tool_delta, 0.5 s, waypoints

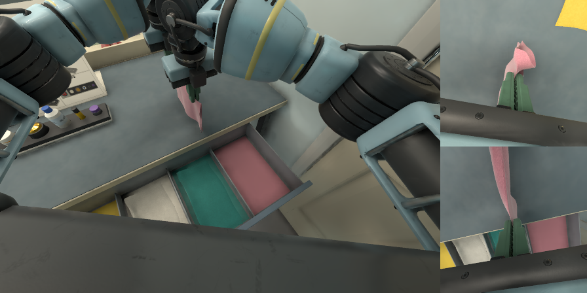R -71 304 357, -8 99 15, 87 0 49, 2. L -150 306 500, -3 100 5, 87 0 49, 2. Base. Head 6 57. Camera 1242, 0 84 54, 100 0 0

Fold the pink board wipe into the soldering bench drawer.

R496500497500501500498 L496500497500501500498 B392445448 E500499
